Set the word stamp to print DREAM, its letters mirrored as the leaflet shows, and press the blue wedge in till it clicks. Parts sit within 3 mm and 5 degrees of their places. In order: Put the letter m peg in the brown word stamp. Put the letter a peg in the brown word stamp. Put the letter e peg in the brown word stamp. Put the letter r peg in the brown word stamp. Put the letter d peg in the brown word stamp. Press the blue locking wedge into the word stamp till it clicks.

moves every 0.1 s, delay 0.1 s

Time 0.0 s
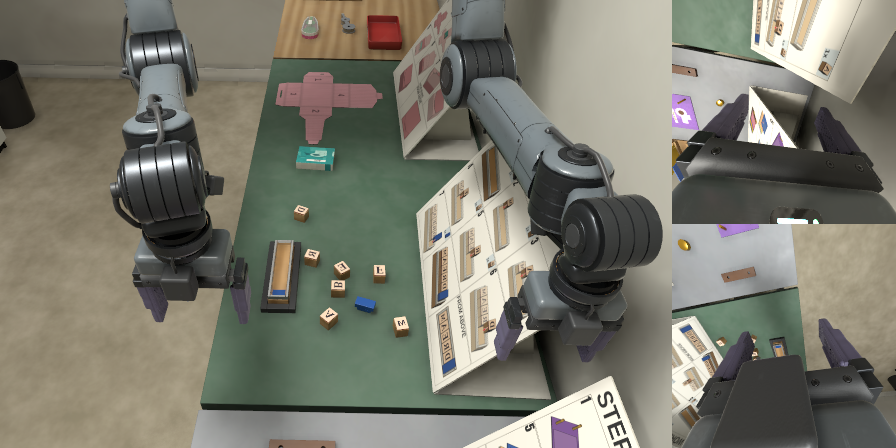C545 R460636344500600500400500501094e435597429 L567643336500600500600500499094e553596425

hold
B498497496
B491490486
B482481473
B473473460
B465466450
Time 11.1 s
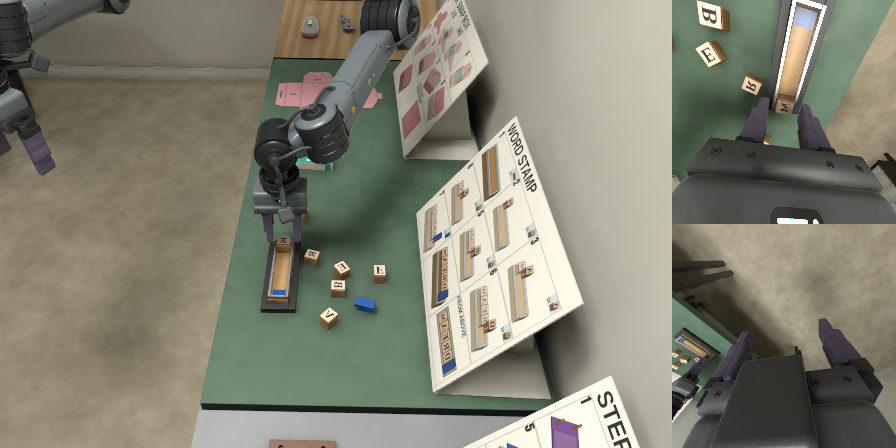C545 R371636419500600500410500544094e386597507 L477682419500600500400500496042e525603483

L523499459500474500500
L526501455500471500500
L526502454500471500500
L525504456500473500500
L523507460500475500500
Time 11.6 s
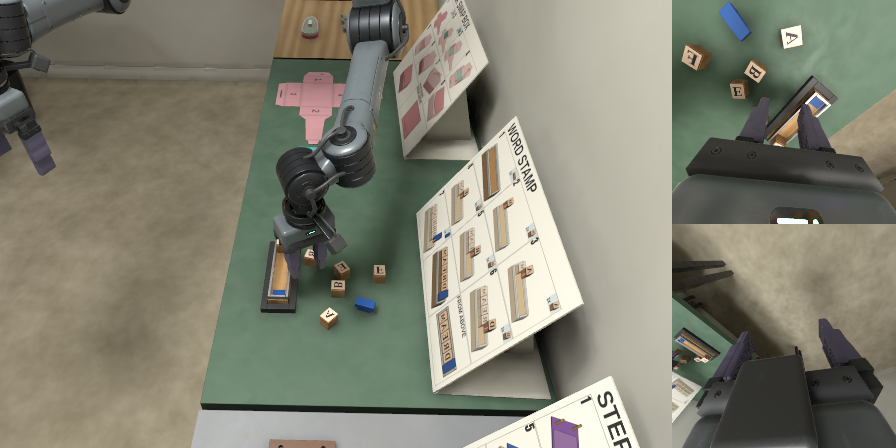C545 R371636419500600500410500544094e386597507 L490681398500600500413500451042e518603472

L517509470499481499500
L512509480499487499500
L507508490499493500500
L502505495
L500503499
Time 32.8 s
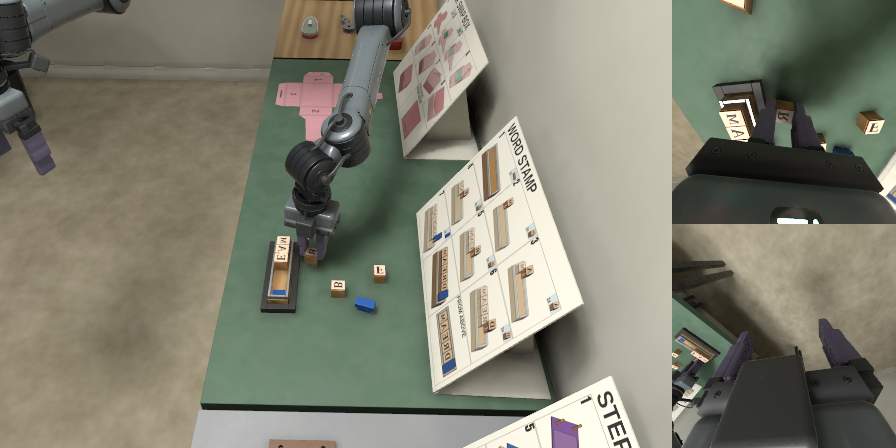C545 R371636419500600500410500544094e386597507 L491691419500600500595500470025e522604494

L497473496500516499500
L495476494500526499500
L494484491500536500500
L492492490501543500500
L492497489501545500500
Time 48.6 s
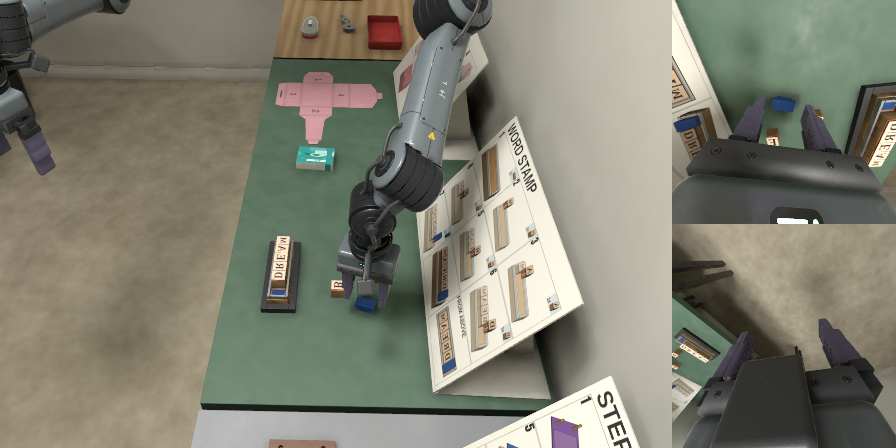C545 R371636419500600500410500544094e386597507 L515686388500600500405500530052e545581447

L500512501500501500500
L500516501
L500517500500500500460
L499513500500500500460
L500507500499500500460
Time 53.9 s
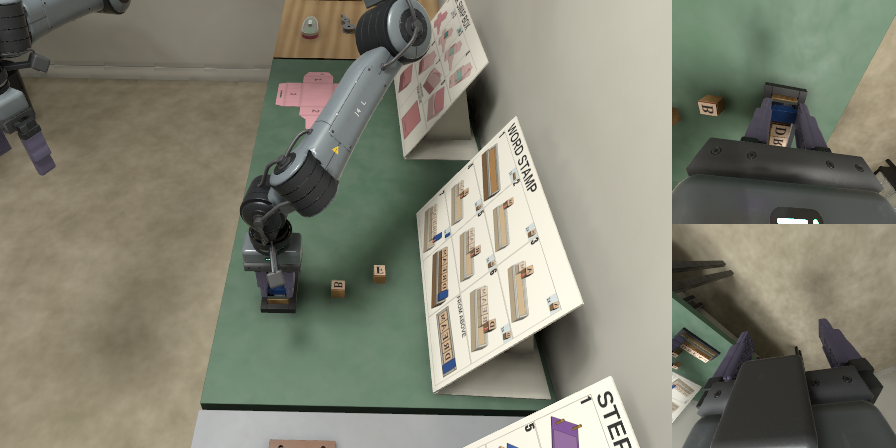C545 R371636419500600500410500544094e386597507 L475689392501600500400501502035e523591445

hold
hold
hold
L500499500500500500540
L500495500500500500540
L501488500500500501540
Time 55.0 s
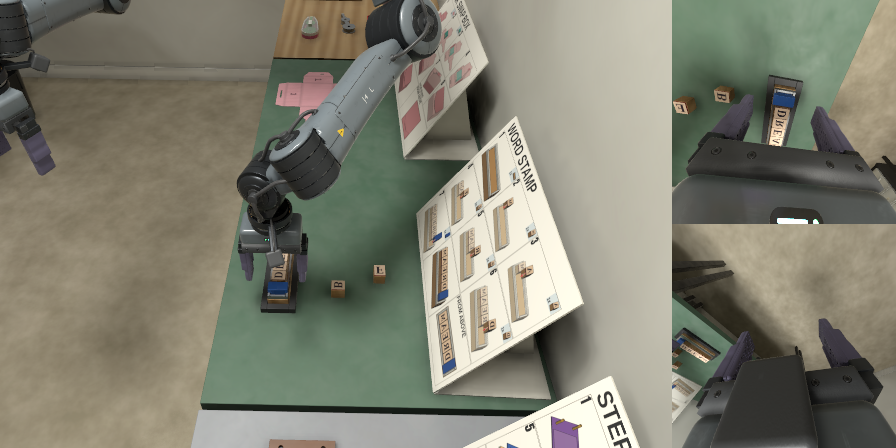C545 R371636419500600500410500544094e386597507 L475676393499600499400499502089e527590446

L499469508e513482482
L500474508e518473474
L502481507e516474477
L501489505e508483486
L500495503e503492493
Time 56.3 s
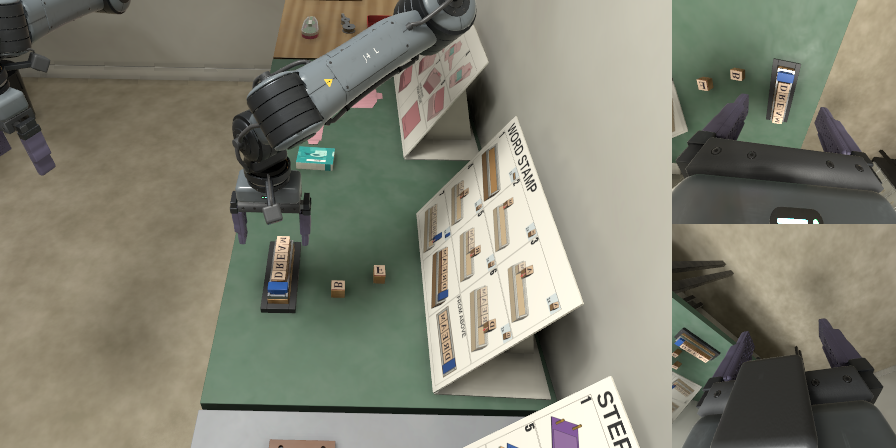C545 R371636419500600500410500544094e386597507 L475659398500600500400500502094e536579436

hold
hold
hold
hold
hold
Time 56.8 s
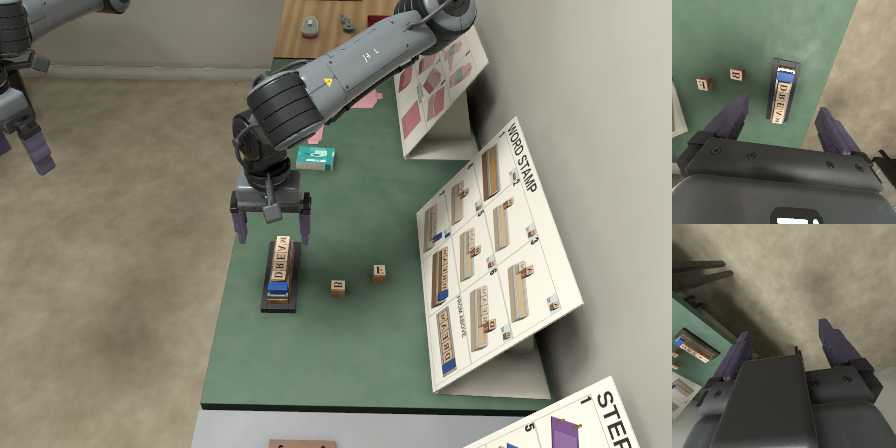C545 R371636419500600500410500544094e386597507 L475659398500600500400500502094e536579436

hold
hold
hold
hold
hold
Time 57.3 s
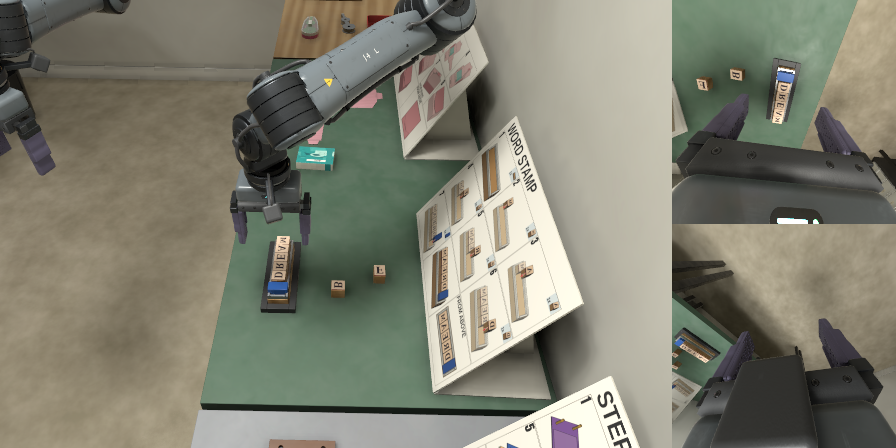C545 R371636419500600500410500544094e386597507 L475659398500600500400500502094e536579436

done
